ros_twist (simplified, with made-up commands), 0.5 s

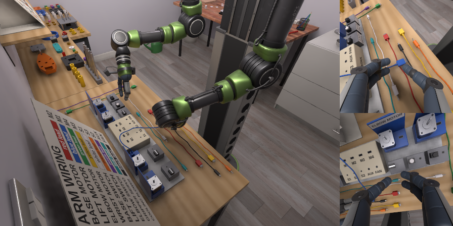R 405 -190 928, 18 8 -98, -18 -98 -12, 20, tips 0 -19 146, 12 18 147, -12 18 147. L 311 4 863, -11 -66 -74, -85 45 -28, 26, tips 0 22 145, 12 -21 146, -12 -21 147. Base. Camera 663 497 1502, -43 -57 -70, -81 59 2

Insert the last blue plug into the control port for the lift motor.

right_twist: {linear: {x: 0.005, y: -0.017, z: 0.012}, angular: {x: -0.01, y: 0.00, z: -0.01}}
right_gripper: {position: 0.020}
right_thumb: {thumb_x: 0.000, thumb_y: 0.000, thumb_z: 0.000}
right_index: {index_x: 0.000, index_y: 0.000, index_z: 0.000}
right_middle: {middle_x: 0.000, middle_y: 0.000, middle_z: 0.000}
left_twist: {linear: {x: 0.006, y: 0.002, z: 0.009}, angular: {x: 0.03, y: 0.01, z: 0.09}}
left_gripper: {position: 0.026}
left_thumb: {thumb_x: 0.000, thumb_y: 0.000, thumb_z: 0.000}
left_index: {index_x: 0.000, index_y: 0.000, index_z: 0.000}
left_middle: {middle_x: 0.000, middle_y: 0.000, middle_z: 0.000}
cmd_vel: {linear: {x: 0.000, y: 0.000}, angular: {z: 0.000}}
